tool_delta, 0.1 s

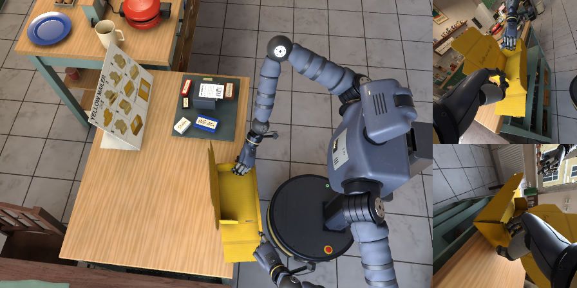R 60 1388 551, -56 82 -2, 9 4 -100, 33, tips 15 23 124, 21 71 125, 4 71 125, -13 72 121, -27 74 110. L 148 1327 184, -12 97 22, 45 24 -86, 0, tips 32 -78 94, 29 -110 122, 5 -40 64, -10 -37 59, -22 -37 55. Base. Camera 2304, -2 90 43, 100 3 0

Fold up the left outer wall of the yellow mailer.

R490500482504516505503t500499500i500502500m500501500r500501500l500501500 L500501500500500500500t501500500i500500500m500500500r500500500l500500501 B500500500
